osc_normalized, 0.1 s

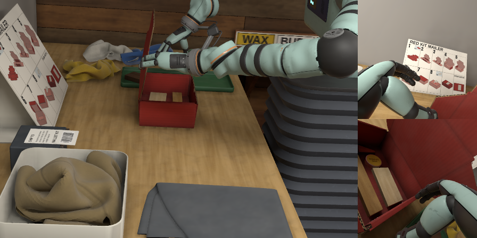R 456 -181 110, 0 0 -100, 94 34 0, 66, tips 12 0 104, 18 78 106, 3 79 106. L 522 174 216, 34 -82 -46, -94 -32 -12, 59, tips 13 -3 105, 18 -74 105, 3 -75 105. Base. Camera 569 1490 645, -8 -91 -40, -100 5 7

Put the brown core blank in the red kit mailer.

[0.021, -0.121, -0.003, -0.011, -0.007, 0.087, -0.64, 0.000, 0.000, 0.000, 0.000, 0.000, 0.000, 0.000, 0.000, 0.000, 0.000, 0.000, 0.000, 0.000, 0.000, 0.000, -0.46, 0.000, 0.000, 0.000, 0.000, 0.000, 0.000, 0.000, 0.000, 0.000, 0.000, 0.000, 0.000]
